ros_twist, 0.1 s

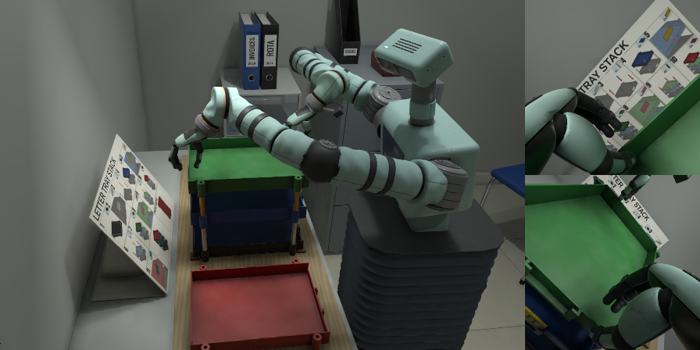R 378 -87 274, 1 -1 -100, 100 8 1, 28, tips 13 19 104, 18 59 106, 3 60 105. L 679 53 286, 1 -1 -100, -100 -8 -1, 29, tips 12 -18 104, 18 -60 105, 4 -60 105. Base. Camera 564 1072 888, -7 -85 -53, -100 6 3

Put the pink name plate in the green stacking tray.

right_twist: {linear: {x: 0.005, y: -0.031, z: 0.095}, angular: {x: 0.00, y: 0.00, z: 0.00}}
right_gripper: {position: 0.028}
right_thumb: {thumb_x: 0.000, thumb_y: 0.000, thumb_z: 0.000}
right_index: {index_x: 0.000, index_y: 0.000, index_z: 0.000}
right_middle: {middle_x: 0.000, middle_y: 0.000, middle_z: 0.000}
left_twist: {linear: {x: -0.006, y: 0.058, z: 0.091}, angular: {x: 0.00, y: 0.00, z: 0.00}}
left_gripper: {position: 0.029}
left_thumb: {thumb_x: 0.000, thumb_y: 0.000, thumb_z: 0.000}
left_index: {index_x: 0.000, index_y: 0.000, index_z: 0.000}
left_middle: {middle_x: 0.000, middle_y: 0.000, middle_z: 0.000}
cmd_vel: {linear: {x: 0.000, y: 0.000}, angular: {z: 0.00}}
